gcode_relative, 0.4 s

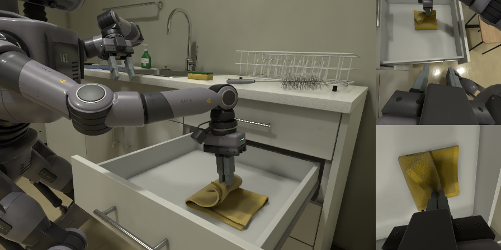R 611 -316 704, 12 -9 -99, 72 -68 15, 7. L 327 -47 933, 29 -49 -82, -86 -51 0, 43. Camera 432 -877 998, 13 96 -26, 99 -12 5

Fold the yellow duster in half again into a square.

T1 G91 G1 X17.5 Y-15.3 Z-27.5 A-1.2 B-0.8 C-0.1 S4.1
